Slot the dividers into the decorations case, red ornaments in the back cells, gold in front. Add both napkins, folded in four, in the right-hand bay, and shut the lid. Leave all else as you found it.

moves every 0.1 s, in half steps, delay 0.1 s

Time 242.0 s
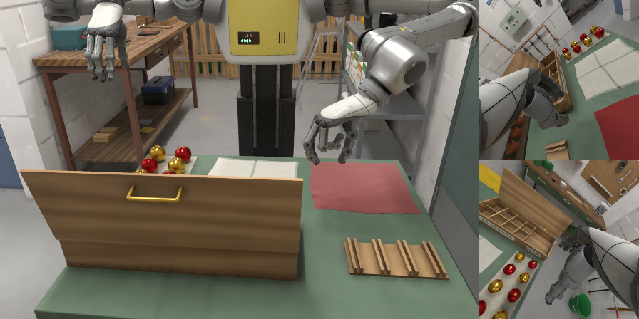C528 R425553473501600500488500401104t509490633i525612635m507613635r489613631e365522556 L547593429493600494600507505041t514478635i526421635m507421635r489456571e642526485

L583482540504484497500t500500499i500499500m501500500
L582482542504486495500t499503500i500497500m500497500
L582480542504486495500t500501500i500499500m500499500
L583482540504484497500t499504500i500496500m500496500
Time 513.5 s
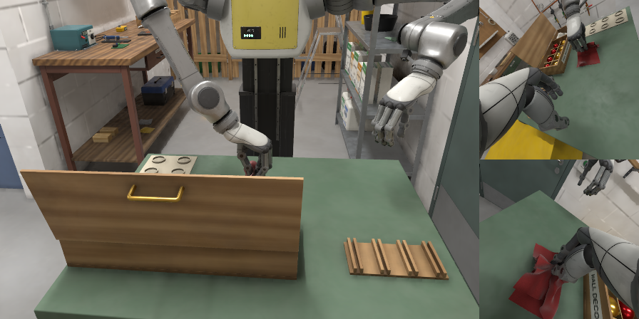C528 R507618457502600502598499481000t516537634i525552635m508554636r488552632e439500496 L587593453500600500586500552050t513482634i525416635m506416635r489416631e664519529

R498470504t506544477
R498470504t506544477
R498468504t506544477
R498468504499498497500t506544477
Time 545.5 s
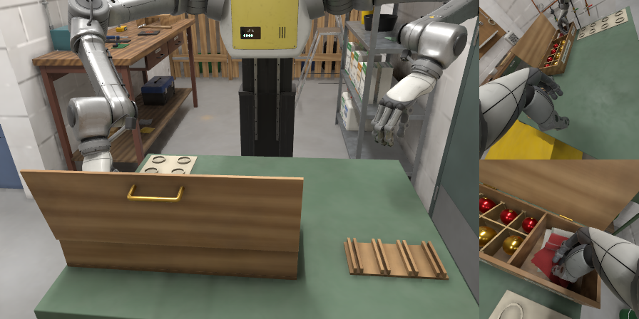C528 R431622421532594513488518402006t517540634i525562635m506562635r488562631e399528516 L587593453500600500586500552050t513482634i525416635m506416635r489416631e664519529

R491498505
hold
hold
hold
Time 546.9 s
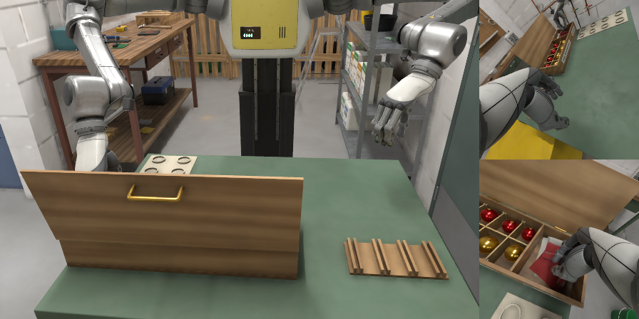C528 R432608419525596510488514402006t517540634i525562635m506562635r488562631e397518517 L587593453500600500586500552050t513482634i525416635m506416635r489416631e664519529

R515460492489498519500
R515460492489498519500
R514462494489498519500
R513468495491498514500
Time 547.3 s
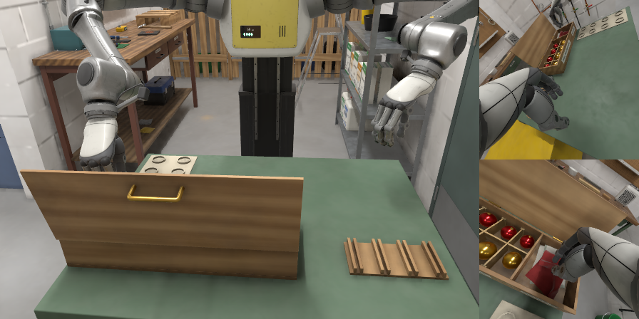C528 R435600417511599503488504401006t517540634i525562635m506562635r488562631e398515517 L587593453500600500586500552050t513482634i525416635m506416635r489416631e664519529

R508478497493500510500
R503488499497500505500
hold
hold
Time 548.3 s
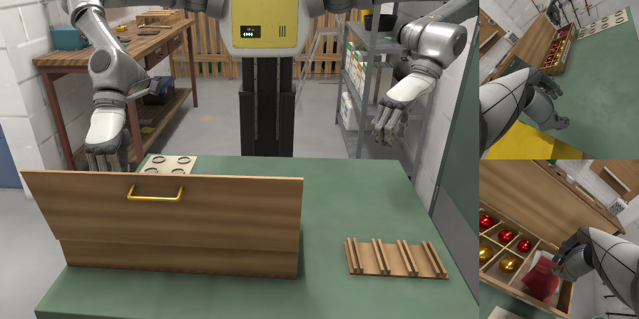C528 R436597416504600500488500401006t517540634i525562635m506562635r488562631e398514517 L587593453500600500586500552050t513482634i525416635m506416635r489416631e664519529

hold
R490472497496500503500t500498500i500502500m500502500r500502500e506482496
R484444492494500504500t500497500r500503500
R482428491491500505500t499496500i500503500m500503500r500504500
R484428492491500505500t500498500r500502500
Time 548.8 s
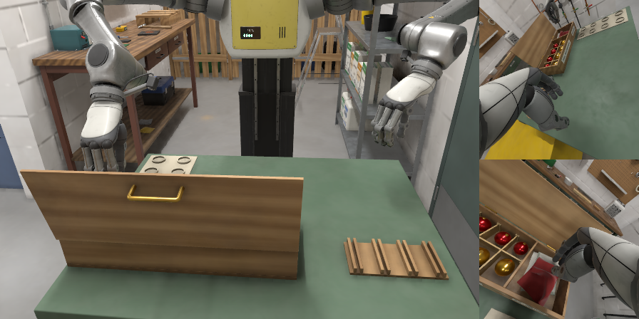C528 R434590414503600497488497401010t516538634i525563635m506564635r488564631e397509518 L587593452500600500586500552050t513482634i525416635m506416635r489416631e664519529

R480432490494502504500t499497500i500504500m500504500r500503500
R482432487494500504500i500502500m500502500
R480438482491500505500t499495500i500505500m500504500r500505500
R475442474489500504500t500498500i500502500m500502500r500502500e508480497
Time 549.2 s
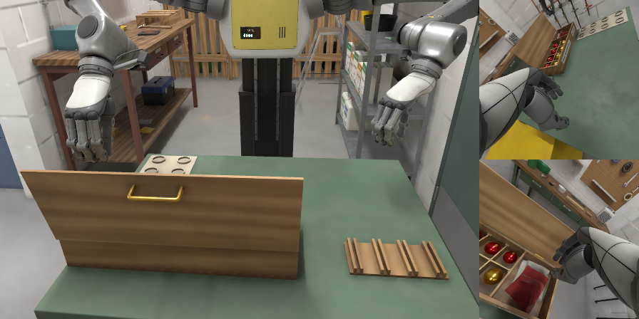C528 R430576411499600491488491401017t516534634i525567635m507567635r488568631e396504520 L587593453500600500586500552050t513482634i525416635m506416635r489416631e664519529

R472452466490500502500t499495500i500505500m500505500r500504500
R472458457488500501500t500498500i500502500m500502500r500501500
R470466452488500501500t499495500i500505500m500505500r500505500
R469472449488500501500t500498500i500502500m500502500r500502500
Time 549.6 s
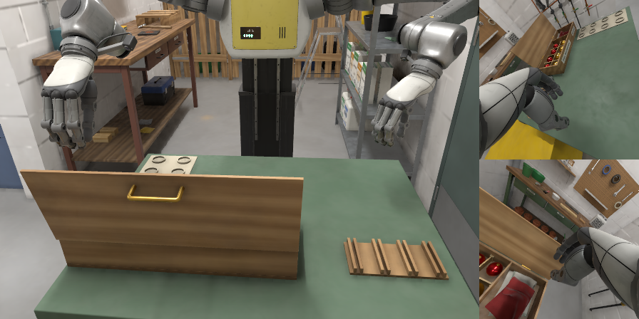C528 R425567404498599485488484402025t515530634i525571635m507571635r488571632e398501519 L587593453500600500586500552050t513482634i525416635m506416635r489416631e664519529

R473484445488500501500t499496500i500504500m500504500r500505500
R477494442490500502500
R479504437490500502500e552530452
R482506440490502502500
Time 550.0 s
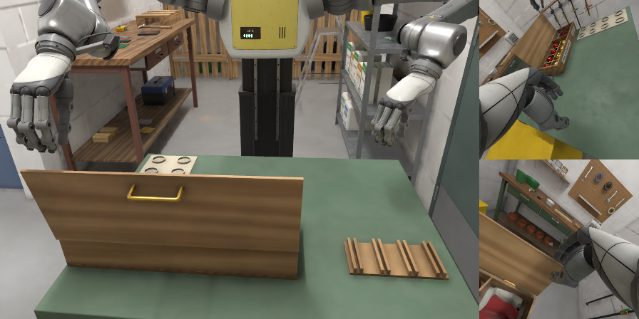C528 R419563390498597478489477403033t515526634i525575635m507575635r488576632e406506512 L587593453500600500586500552050t513482634i525416635m506416635r489416631e664519529

R489512463
R495518493
R498528508
R499534511
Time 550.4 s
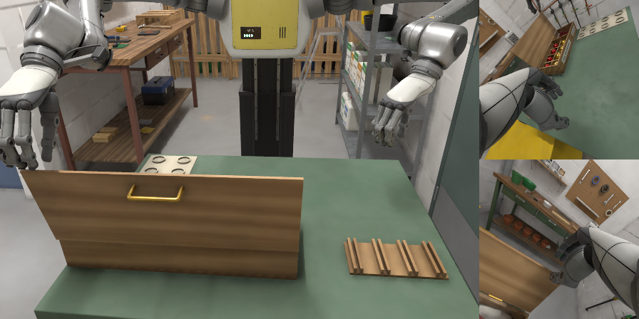C528 R417567383497597475488474404034t515526634i525576635m507576635r488577632e409510509 L587593452500600500586500552050t513482634i525416635m506416635r489416631e664519529

R499538511
R500538509
R501530507
R501522507
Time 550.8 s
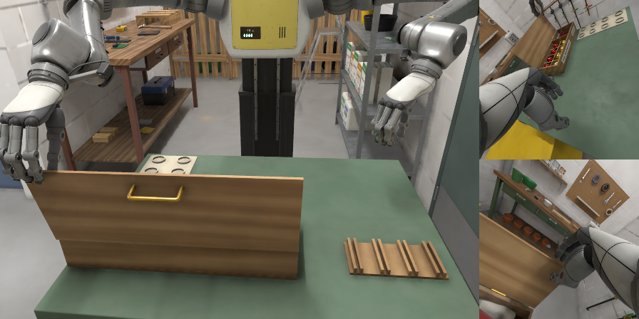C528 R417575384497597474488474404034t515526634i525576635m507576635r488577632e408515509 L587593453500600500586500552050t513482634i525416635m506416635r489416631e664519529

R501508507
hold
hold
hold
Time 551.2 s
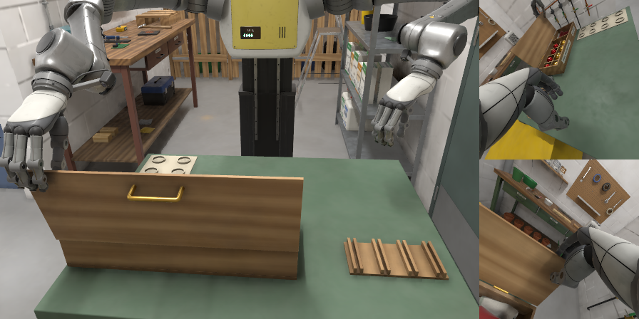C528 R417577385497597474488474404034t515526634i525576635m507576635r488577632e408516509 L587593453500600500586500552050t513482634i525416635m506416635r489416631e664519529

R499500506t500503500i500499500m500499500r500498500 L485492499500496500500r500501500
R501500507t501506500i500496500m500496500r500494500 L470486497500494500500t500498500i500501500m500502500r500502500
R500500509i500493500 L454480494500490500500t500495500i500502500m500501500
R500498513t501505500i500496500m500496500r500494500 L444476491500486500500t500499500i500501500m500501500
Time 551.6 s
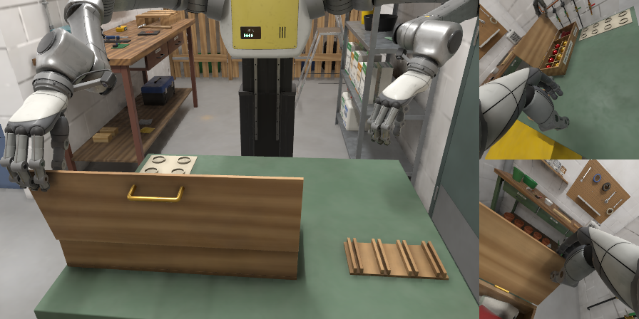C528 R417577385497597474488474404026t515531634i525572635m507572635r488572632e407516509 L582591451500600500583500555047t513481634i525417635m506417635r489417631e663520527

R500496518t501504500i500496500m500496500r500495500 L439472488498484499500t500497500i500501500m500501500r500501500
R501496521i500497500m500496500e492494507 L439472488498484499500t500492499i500505500m500503500r500502500
R501496525498498499500t500500499i500501500m500501500r500499500e487496509 L441472489500484500500t500499500i501500500m500501500
R502496528t501509498i499495499m500498500r500498499e482500514 L441474489500484500500t500494499i500504500m500502500r500502500
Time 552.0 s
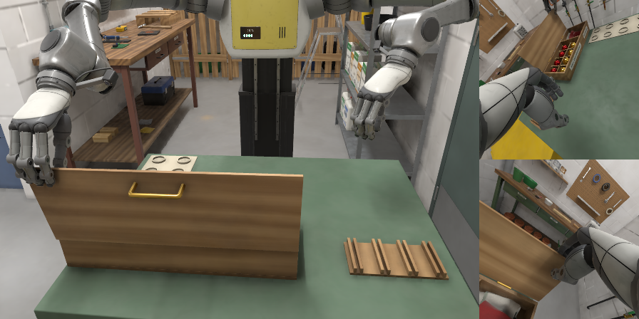C528 R417576389497596473488473404018t516534634i525568635m507569635r488568632e403515512 L569586449500600500576500565039t514475634i525421635m506419635r489419631e658524519

R503498530498500499500t502519494i499490497m500495498r500497499e481500517 L441472489498486499500t499503500i500499500
R503498530t503528489i498484495m500491497r500495498 L438474490498486499500t500501500i500501500r500501500
R503500530497500501500t502523489i499486495 L439472488499484502500m500501500r500501500
R504500529t500512495i499490496m500496499 L441474489499484502500i500501500m500501500r500502500e456510452
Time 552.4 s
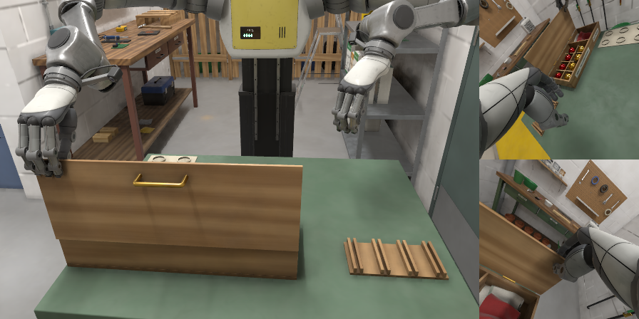C528 R418576394496596472488472405001t518547630i524563634m507564633r488565630e398515517 L557580446500600500568500573040t514477634i525421635m506420635r489420631e651528510

R504500529t499503499i500495499m500499500r500499500 L441472489498484499500t500498500
R504502529498500499500t498496502i500499500m500501501r500501501 L441472489498486499500t500491499i499505500m500502500r500502500
R502504528t498495502i500501501m500502501 L441474489500486500500t500499500i500502500
R502504528t498495501m500503501 L443476490500486500500t500495499i500504499m500502499
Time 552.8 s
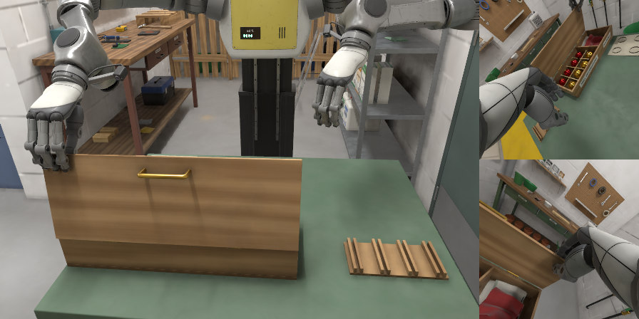C528 R419577399496595470488470405005t517543632i525563634m507565634r488566631e394516521 L544575443500600500560500580032t515472633i524424635m506422635r489422631e641529500

R503504526t499498501m500500501 L452478493500488500500t499504501i501499500m500501500
R503502521498500499500t499493502i500503501m500501501r500501500 L469484496497492501500
R505500513 L485490499497496501500i500498501
R500496500500500500500 L509500504500502500500t500501500
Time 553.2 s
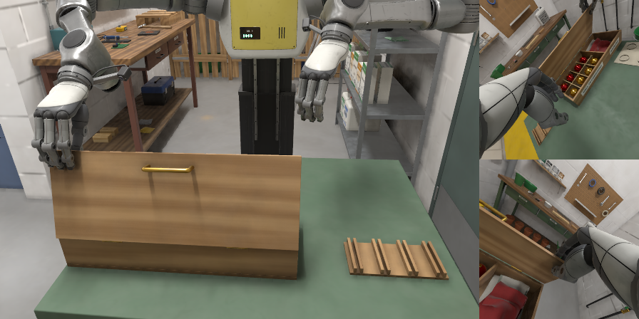C528 R419578403497595470488469406014t516536634i525566635m507566635r488567631e391517524 L537572441500600500554500584036t514475634i525423635m506423635r489422631e635529495

R502494496502500501500t500498500
hold
hold
hold
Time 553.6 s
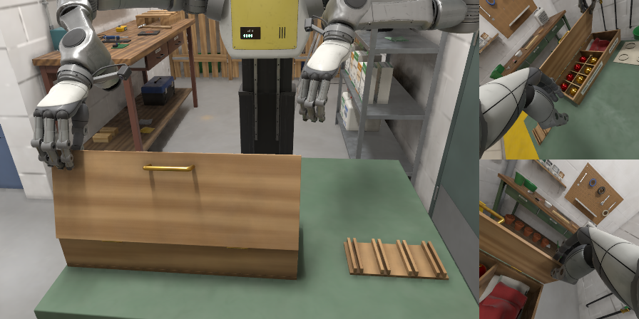C528 R419577402496595470488470405017t516534634i525567636m507567635r488567631e392516523 L538572442500600500556500583036t514475634i525423636m506423635r489423631e636529496

R501500507 L486496498500496500500
R504502511497500501500t500501500 L470494492500492500500i500501500m500501500r500501500
R504504515496500500500 L453492486501490498500
R501508521494500499500 L442488483500488500500t500499500i500501500r500501500
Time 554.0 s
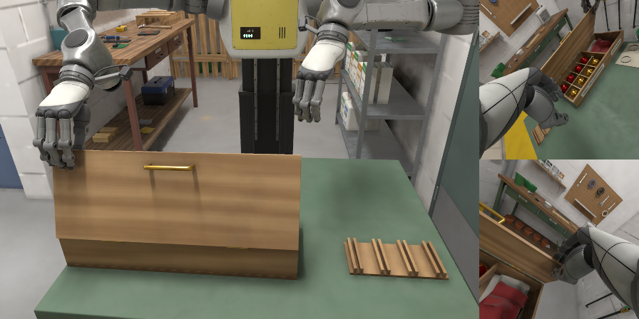C528 R420578404496595469488469406016t516534634i525567636m507567635r488567631e390517524 L533572440500600501552499586035t514475634i525424636m506424635r489423631e630530492

R500508527491500500500 L435486482500488500500t500496500i500503500
R503512530490500502500 L435486482500486500500t500499500i500501500m500501500r500501500
R507510532488500503500 L438488481500486500500t500497500i500502500
R507512532486498502500 L438488481500486500500t500501500i500500499r500501500
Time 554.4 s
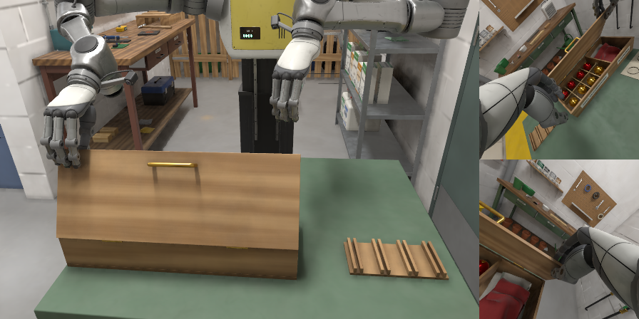C528 R420580409495592462488462408016t516534635i525567636m507567635r488567631e386523530 L519569435500600502543498590031t515473634i525426636m506425635r489424631e616530485

R507516532487498500500 L438488481500486500500i500500499e424492472
R505518531488500501500 L438486481498486499500t500501500i501500500m500501500r500501500
R504518529488500501500 L439488479498488499500i500500501
R506520529488500501500 L438492481500488500500t500499500i500499500r500501500
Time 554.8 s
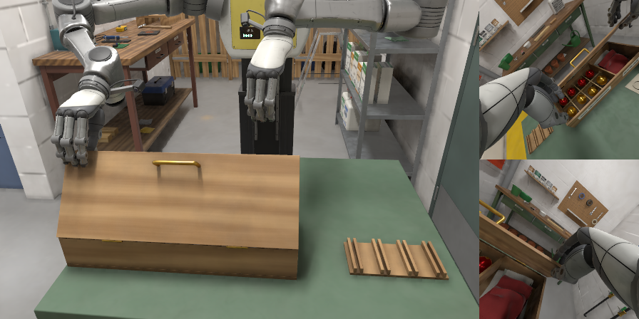C528 R420584415494588454489453412016t516534635i525567636m507567635r488567631e382530536 L506567431501600502534497594031t515473634i525426635m506426635r489425631e600528480

R505522527488500501500 L441494480500488500500t500498500i499500500
R505522527487500500500e494536517 L441494480499488502500t500493499i499503499m500502500r500501500
R508522526487500500500 L440498478499488502500t500499500i500499500m501500500
R506522525488500501500 L441502476500490500500t500494499i500504500m500502500r500501500
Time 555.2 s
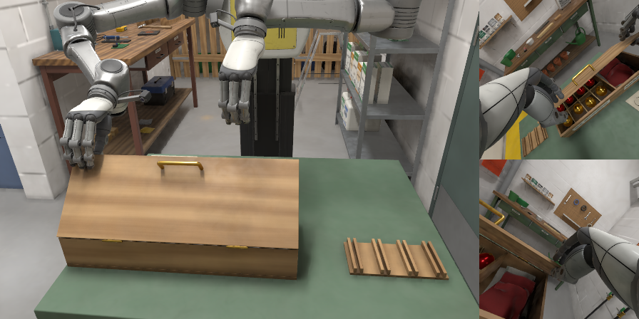C528 R421589420493584446489445417017t516534635i525567636m507567635r488567631e380537540 L492567426501600504526496597026t515469634i524427635m506427635r489426631e584528477

R505522522488500501500 L442506477500490500500t500502500i501500500m500501500r500501500e420494499
R505520518490498502500t500501499 L442510477500490500500t500499500m500501500r500501500
R506518516490498502500 L442512477498492499500t500492498i500503499m500503499r500501500
R505514513491500500500 L443512475500492500500t500501500i500499500m500499500r500501500
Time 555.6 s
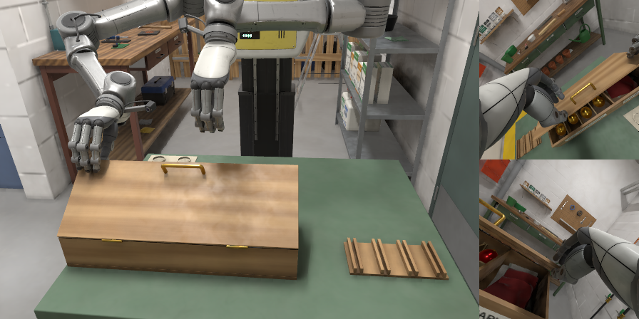C528 R422593423493579440490439421017t516534634i525567636m507567635r488567631e380544544 L480569421501600505519495598023t516468633i525428635m507428635r489427631e567526478

R503512512493500501500 L443512475499490502500t500496499i499503500m500502500r500501500
R502508510495500502500 L445512476499492502500t499505502i500498501m500500501
R503506508t500501500 L455508483497494501500t499501500m500499500r500501500
R504504506497500501500 L470506488497496501500t500493498i500504499m500502499
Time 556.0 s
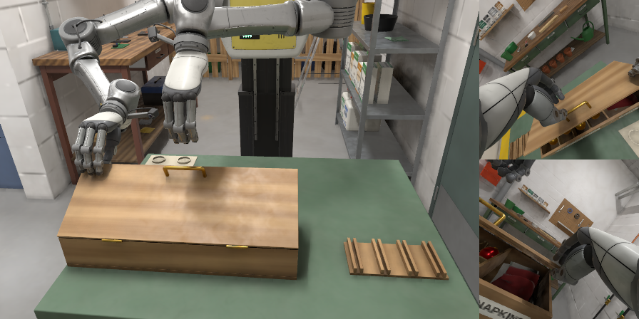C528 R422596425492577437491436424017t516534634i525567636m507567635r488567631e380547546 L468572416501600506513494599023t516468634i525428635m507429635r489428631e550526482

L487502494t500502500i500501500m500501500
Li500501500
Lt499506502
Rt500502500
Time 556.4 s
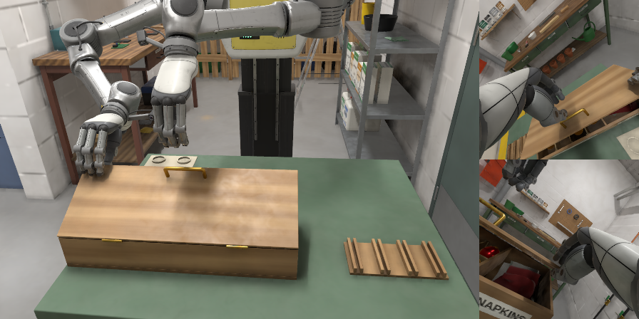C528 R422596425492576436491436424017t516534634i525567636m507567635r488567631e380548546 L466572414501600505512495599023t515469634i525430635m507430635r489429631e547526483

L503498504500500500500
hold
R504496502
R504496500
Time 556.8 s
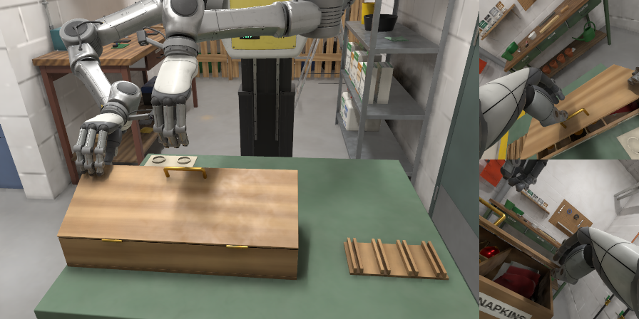C528 R422596425492576436491436424017t516534634i525567636m507567635r488567631e380548546 L465572414501600505512494599024t515470634i525430635m507430635r489429631e547526483

hold
R504496502
R504496502
Rt500502500
L505500504
L505508504
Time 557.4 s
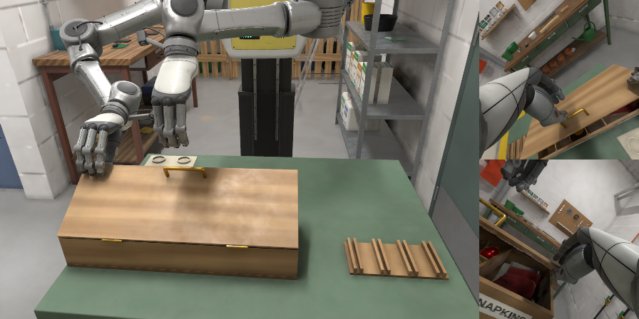C528 R422596425492576436491436424017t516534635i525567636m507567635r488567631e380548546 L466572414501600505512494599024t515470634i525430635m507430635r489429631e547527483

L504520506
Rt500502499 L503528508
L503532508
L504534506e494516504
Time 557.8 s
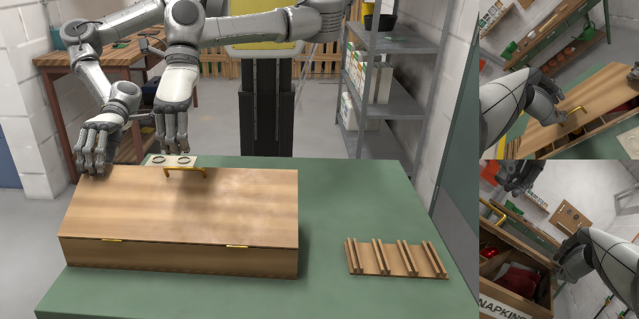C528 R422596425492576436491436424016t516535634i525567636m507567635r488567631e380548546 L466578415501600505512494599024t515470634i525430635m507430635r489429631e548530483

Rt500502499 L504534506
L504532506
L504534506499498502500
L505534504
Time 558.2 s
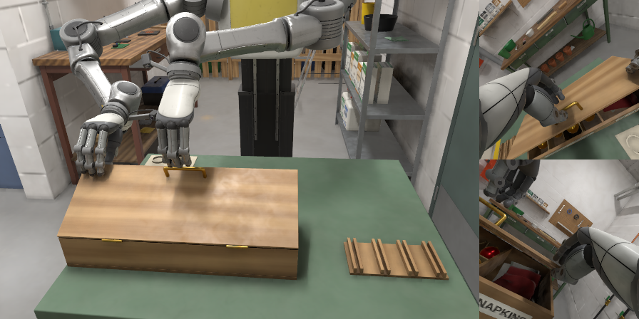C528 R422596425492576436491436424016t516535634i525567636m507567635r488567631e380548546 L466586416501600505512495599024t515470634i525430635m507430635r489429631e548534483

L505530504500500500500
L505522504
Rt500501500 L504512506
hold
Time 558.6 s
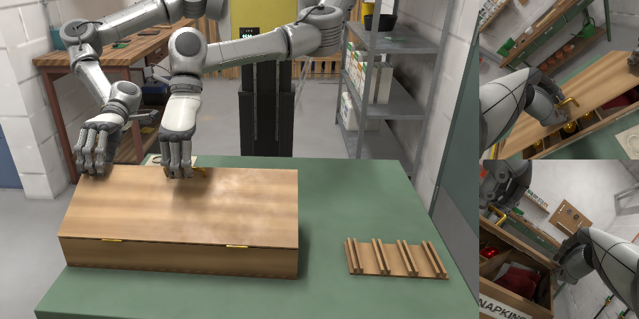C528 R422596425492576436491436424016t516535634i525567636m507567635r488567631e380548546 L466591416501600505512495599024t515470634i525430635m507430635r489429631e548537484

L503498504
hold
hold
Rt500501500
hold
hold
L505496503
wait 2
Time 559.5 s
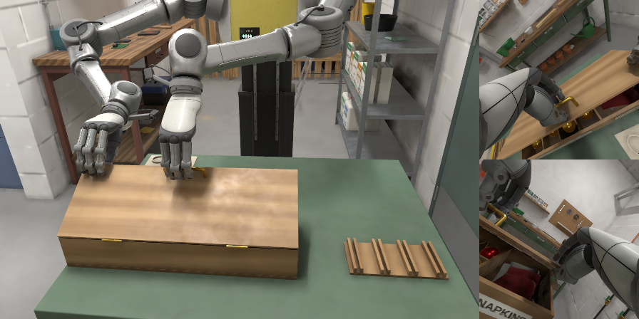C528 R422596425492576436491436424016t516535634i525567636m507567635r488567631e380548546 L466591416501600505512495599024t515470634i525430635m507430635r489429631e548537484

hold
L503500504t501496500i500503500m500503500r500503500
L501502503t501494500i500504500m500505500r500505500
Li500504500m500505500
Lt501495500i500504500m500505500r500505500
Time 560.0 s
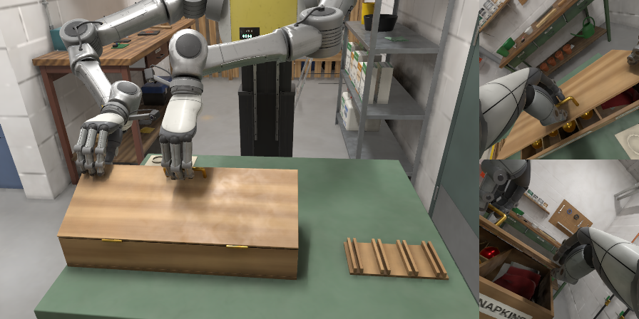C528 R422596425492576436491436424016t516535634i525567636m507567635r488567631e380548546 L466591416501600505512495599018t516467634i525432635m506432635r489431631e548537484

L503498504t501496500i500504500m500505500r500505500
Rt500501500 Lt501496500i500504500m500505500r500505500
Lt501496500i500505500m500505500r500505500
Lt501496500i500505500m500505500r500505500
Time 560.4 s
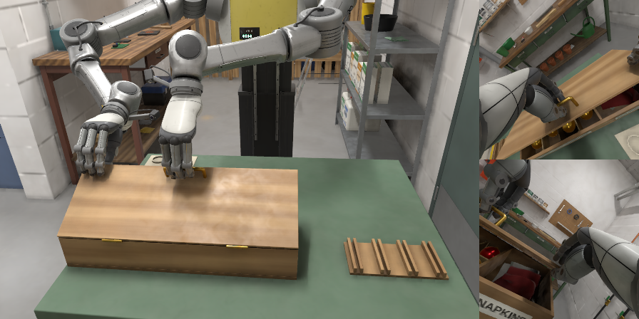C528 R422596425492576436491436424016t516534634i525567636m507567635r488567631e380548546 L466592416501600505512495599006t517461634i525437635m506439635r489438631e548538484

Lt501496500i500505500m500505500r499500500
Lt500499500i500505500m500501500r500499500
Rt500502500 Lt500497499i500501499m500501499r500502499
Lt501490497i499504498m500503498r500502499
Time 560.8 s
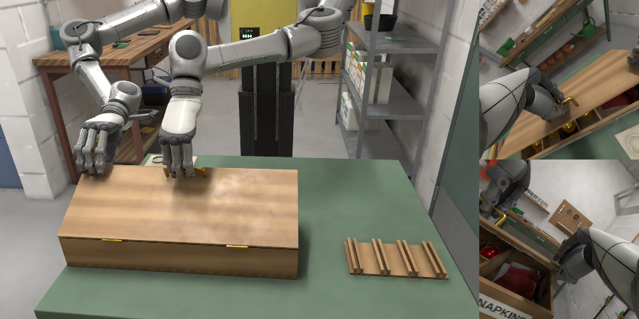C528 R422596425492577436491436424017t516534635i525567636m507567635r488567631e380548546 L466592416501600505512495599001t517459635i525441636m507442636r489438632e548538484

Lt502484494i498507496m500505497r500503499
Lt502483493i498509496m499506497
Lt501485494r500503499
Rt500499500 Lt500488496i499509497r500504499
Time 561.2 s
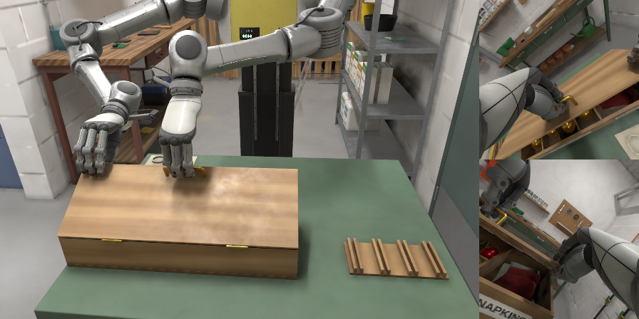C528 R422596425492577436491436424015t516536635i525567636m507567635r488567631e380548546 L466592416501600505512495599000t518453633i524442635m506444634r489440631e548538484

Lt500490496
Lt500490496i498509497
L503494504t500489496r500503499
Lt499489496
Lt499489496r500503499
Lt499489496m500503499
Lt499489496r500504498
Lt499489496i499510496
R503494508t500499500i500501500m500501500r500502500 Lt499489496
R505490518 L505494504497502501500t498489496
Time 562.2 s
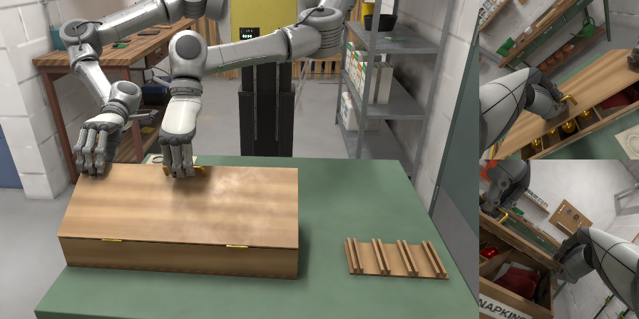C528 R422596425492577436491436424016t516535635i525567636m507567635r488567631e380548546 L466592416501600506512494599000t518453633i525443635m506445634r488441631e548538484

R506484529t500497500i500502500m500502500r500503500 Lt498489495r501503499
R506478538i500503500m500503500e488482516 Lt498489495
R505476545i500502500e487480518 L502494505t498489495
R507476546t499497500i500504500m500504500r500503500e485480522 Lt498489496
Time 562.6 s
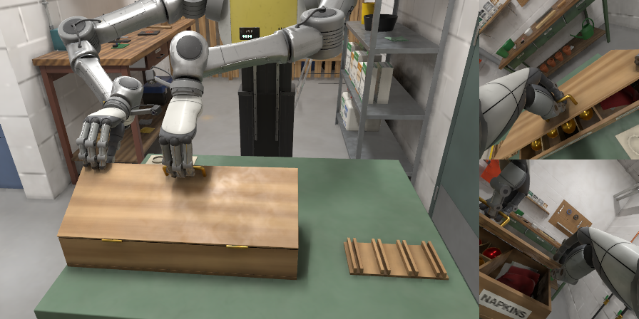C528 R423593431492576436491436424021t515532635i525569636m507569635r488570631e377544550 L466592416500600505513495599000t518453633i526443635m506445634r489441631e549538484

R505478545503500499500t500498500i500502500m500502500r500502500 L504496506t498489496i497510496
R500476542505500498500t499496500i500504500m500503500r500504500 L503496508t498489496
R493476543507500499500t500498500i500501500m500501500r500501500 L504500511497500501500t498489496
R486478542510500498500t499497500i500503500m500503500r500503500 L505504513496500500500t497489496
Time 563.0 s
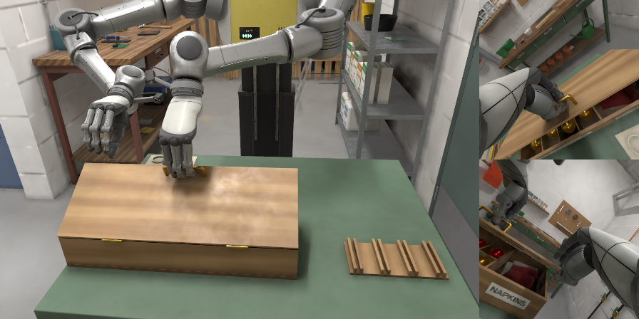C528 R423589440493578438490438423028t515529635i525573636m507573635r488573631e373539556 L466592416500600505513495599000t518453633i524443635m506445634r489441631e549538483

R484480541514500498500i500501500m500501500 L504508515494500499500t497489496
R483478541514498498500t500497500i500503500m500503500r500503500 L506512516493500501500t497490496r500504498
R481478540514500498500i500501500m500501500 L505514518493500501500t497490496
R479480539514500498500t500497500i500502500m500503500r500502500 L505516518493500501500t497489496
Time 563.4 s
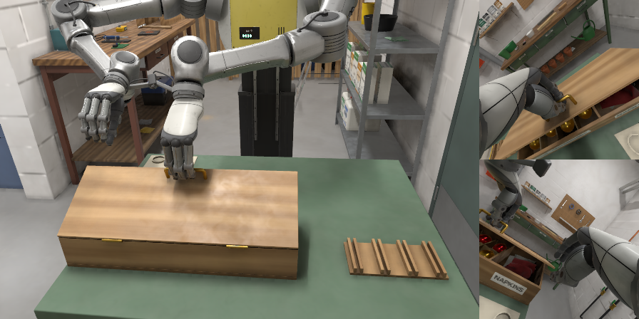C528 R419585448494583445490445417033t515526635i525575636m507575635r488576631e370530563 L466595418500600500513500599000t518453633i524443635m506445634r489442631e552541483

R480480541515500501500t500499500m500501500 L503516517493500501500t501487495m501502500r500503499
R480478541515500501500t500498500i500502500m500503500r500502500e493448528 L506518516493500501500t501487494i499509496m500503498r500502499e504512502
R483480536514500498500 L504518515493500501500t501487494
R487486527510500498500t500498500i500502500r500502500 L505518513495500502500t501487495i498510496m500504498
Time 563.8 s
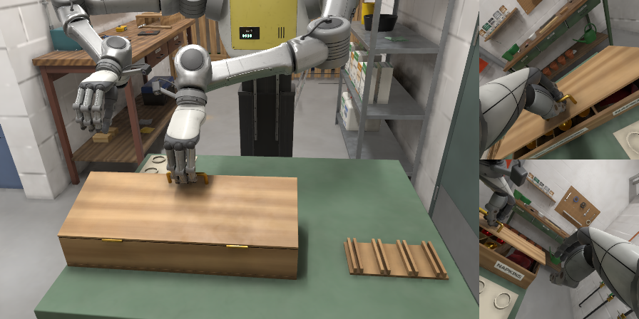C528 R414582457494589454489454412037t514524635i525577636m507578635r488578631e368519570 L466599421499600495513505599000t518452633i525443635m506445634r489441631e554544483

R494492517 L503518512495500502500t501488496i498509497
R498494508502500501500 L504516511493500501500t501488496
R501498503502500501500 L505514509t501488495
L505512509496500500500t501487494
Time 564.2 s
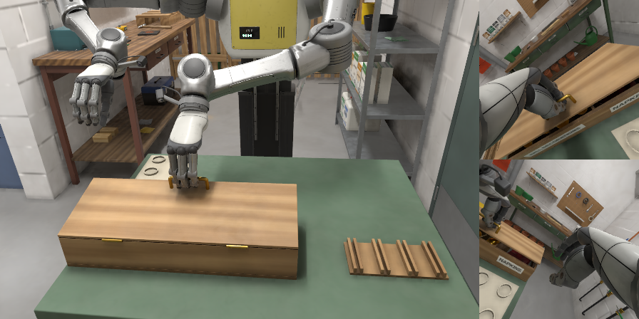C528 R413580460495590458489457410040t514523635i525579636m507579635r488579631e368517572 L467603422499600491513509599000t518452633i525442635m507446635r489442631e556548484

L503512508496498500500t501487494i498510496
L504512506496498500500t501487495
L504508506496500500500t501487495
L502506505t501487495
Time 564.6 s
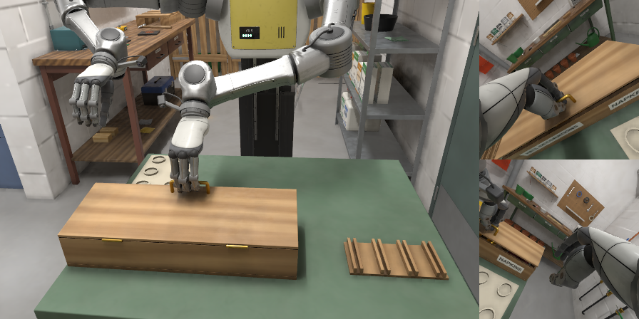C528 R412581460495591458489458410040t514523635i525579636m507579635r488579631e368517572 L467606423499599488512512599000t518452633i525443635m507446634r489442631e556550485

L503504504t501487495
L503502504499500502500t501487495
L503502504497500501500t501487495
L503502504t501487495
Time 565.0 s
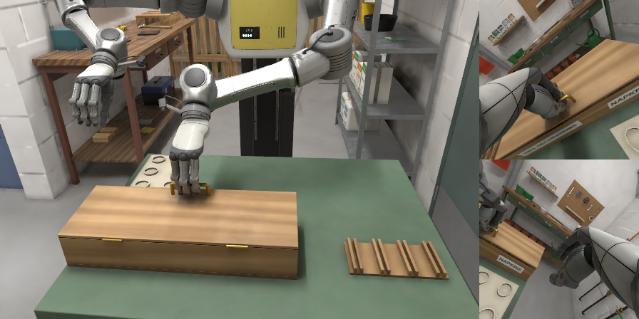C528 R412581460495591458489458410040t514523635i525579636m507579635r488579631e368517571 L467608424498599487512513598000t518452633i526443635m507446634r489442631e556551485

L503502504t501487495
L503502504t501487495
Lt501487495
L503500504497500501500t501487495
